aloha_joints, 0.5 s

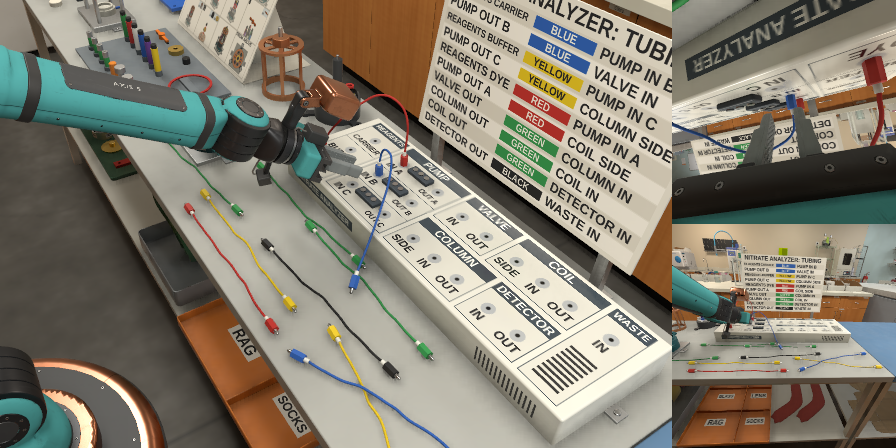R joints 8 -7 125 -78 12 84, 719 -135 100, 81 -31 -51, 36 93 0, 24. Camera 105 -848 769, 48 59 -65, 78 -63 0
[0.138, -0.115, 2.182, -1.353, 0.202, 1.465, 0.22]

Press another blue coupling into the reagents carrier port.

[0.176, -0.181, 2.172, -0.445, 0.253, 0.516, 0.22]
